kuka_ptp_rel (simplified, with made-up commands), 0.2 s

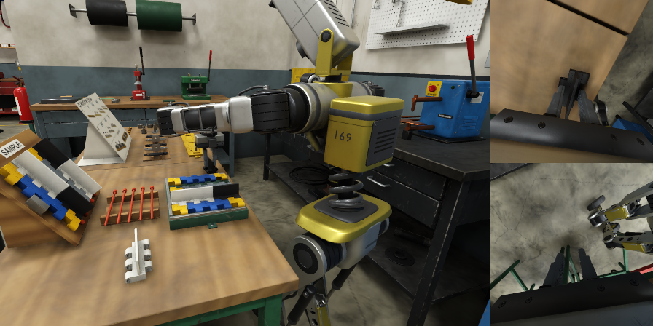R joints 86 64 -73 138 -82 100 9, 291 -215 153, 0 0 -100, -91 41 0, 28. L joints 79 27 -86 82 80 -87 42, 500 115 33, 0 0 -100, -23 -97 0, 26. Torso joints 410. Base. Camera -410 651 412, 74 -58 -34, -61 -79 2

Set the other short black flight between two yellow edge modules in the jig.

L: PTP_REL {A1 -0.14, A2 -0.02, A3 -0.05, A4 -0.03, A5 -0.11, A6 0.13, A7 0.00}
